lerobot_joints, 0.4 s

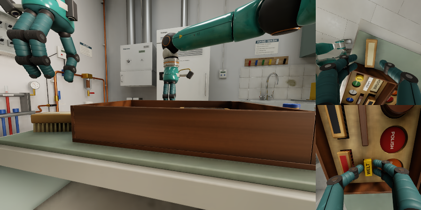R joints 124 46 -82 62 -80 91 68, 645 -131 899, 2 -1 -100, -90 43 -2, 21, tips 0 -20 146, 12 19 146, -12 19 146. L joints 124 69 -65 110 -69 102 69, 452 152 988, 0 0 -100, 100 -7 0, 52, tips 0 35 146, 12 -34 147, -12 -34 147. Torso joints 358. Base. Camera 183 -13 944, 99 -14 -9, -14 -99 0
{"right_j1.pos": 123.8, "right_j2.pos": 46.3, "right_j3.pos": -82.0, "right_j4.pos": 62.1, "right_j5.pos": -80.5, "right_j6.pos": 91.5, "right_j7.pos": 68.4, "right_grip.pos": 17, "right_thumb_x.pos": 0.0, "right_thumb_y.pos": -19.8, "right_thumb_z.pos": 145.6, "right_index_x.pos": 11.5, "right_index_y.pos": 18.6, "right_index_z.pos": 146.5, "right_middle_x.pos": -11.5, "right_middle_y.pos": 18.6, "right_middle_z.pos": 146.5, "left_j1.pos": 124.1, "left_j2.pos": 68.9, "left_j3.pos": -64.7, "left_j4.pos": 110.3, "left_j5.pos": -69.3, "left_j6.pos": 102.2, "left_j7.pos": 69.0, "left_grip.pos": 41, "left_thumb_x.pos": 0.0, "left_thumb_y.pos": 34.9, "left_thumb_z.pos": 145.6, "left_index_x.pos": 11.5, "left_index_y.pos": -33.8, "left_index_z.pos": 146.8, "left_middle_x.pos": -11.5, "left_middle_y.pos": -33.7, "left_middle_z.pos": 146.9, "t1.pos": 357.6, "forward.pos": 0.0, "left.pos": 0.0, "turn_left.pos": 0.0}

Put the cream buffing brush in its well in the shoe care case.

{"right_j1.pos": 125.4, "right_j2.pos": 46.3, "right_j3.pos": -81.5, "right_j4.pos": 61.0, "right_j5.pos": -79.9, "right_j6.pos": 93.4, "right_j7.pos": 67.9, "right_grip.pos": 17, "right_thumb_x.pos": 0.0, "right_thumb_y.pos": -19.9, "right_thumb_z.pos": 145.5, "right_index_x.pos": 11.5, "right_index_y.pos": 18.8, "right_index_z.pos": 146.7, "right_middle_x.pos": -11.5, "right_middle_y.pos": 19.6, "right_middle_z.pos": 146.5, "left_j1.pos": 124.1, "left_j2.pos": 68.9, "left_j3.pos": -64.7, "left_j4.pos": 110.4, "left_j5.pos": -69.3, "left_j6.pos": 102.2, "left_j7.pos": 69.0, "left_grip.pos": 41, "left_thumb_x.pos": 0.0, "left_thumb_y.pos": 34.7, "left_thumb_z.pos": 145.5, "left_index_x.pos": 11.5, "left_index_y.pos": -33.9, "left_index_z.pos": 146.7, "left_middle_x.pos": -11.5, "left_middle_y.pos": -33.8, "left_middle_z.pos": 146.8, "t1.pos": 357.6, "forward.pos": 0.0, "left.pos": 0.1, "turn_left.pos": 0.0}
